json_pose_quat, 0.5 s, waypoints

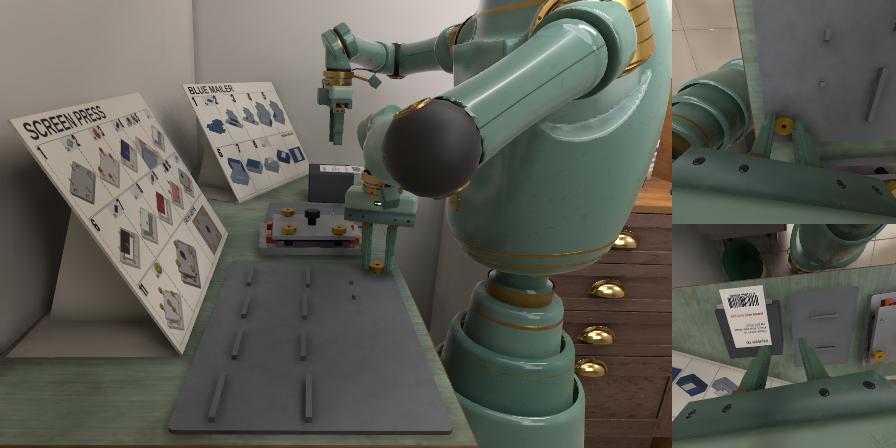R 361 -299 162, 0 0 -100, -13 99 0, 40. L 306 120 23, -1 0 -100, 97 -26 -1, 25. Base. Camera 429 876 334, -6 -95 -31, -100 5 5
{"right": {"position": [0.361, -0.299, 0.162], "rotation": [0.002, 0.067, -0.998, 0.001], "gripper": 0.040}, "left": {"position": [0.306, 0.120, 0.023], "rotation": [0.002, -0.794, -0.609, 0.002], "gripper": 0.025}, "base": [0.000, 0.000, 0.000]}

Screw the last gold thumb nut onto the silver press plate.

{"left": {"position": [0.313, 0.098, 0.072], "rotation": [0.000, -0.672, -0.741, 0.001], "gripper": 0.023}}
